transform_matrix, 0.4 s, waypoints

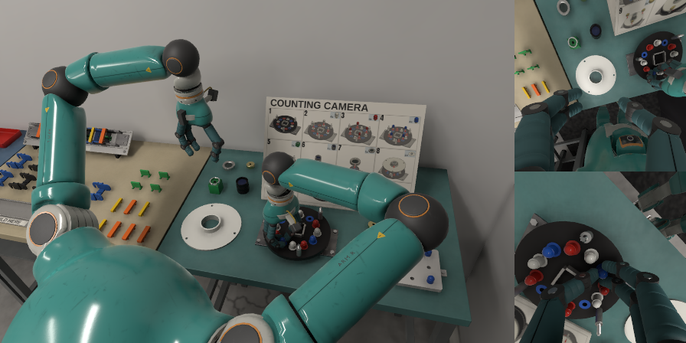R 433 -62 45, 1 0 -100, -88 47 0, 0, tips 0 -10 144, 12 10 145, -12 5 145. L 416 140 261, 0 0 -100, 0 -100 0, 52, tips 0 35 146, 12 -34 147, -12 -34 147. Base. Camera -59 -406 789, 59 48 -65, 57 -82 -9
right matrix: -0.472 -0.882 0.007 0.433 -0.882 0.472 0.004 -0.062 -0.007 -0.004 -1.000 0.045; gripper: 0.000; thumb: 0.000 -0.010 0.144; index: 0.012 0.010 0.145; middle: -0.012 0.005 0.145
left matrix: 1.000 0.000 0.000 0.416 0.000 -1.000 0.000 0.140 0.000 0.000 -1.000 0.261; gripper: 0.052; thumb: 0.000 0.035 0.146; index: 0.012 -0.034 0.147; middle: -0.012 -0.034 0.147
base: 0.000 0.000 0.000

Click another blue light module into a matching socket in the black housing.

right matrix: -0.471 -0.882 0.003 0.433 -0.882 0.471 0.003 -0.062 -0.005 -0.001 -1.000 0.044; thumb: 0.000 0.002 0.139; index: 0.012 0.001 0.142; middle: -0.012 -0.001 0.142
left matrix: 1.000 0.000 -0.001 0.416 0.000 -1.000 -0.001 0.141 -0.001 0.001 -1.000 0.261
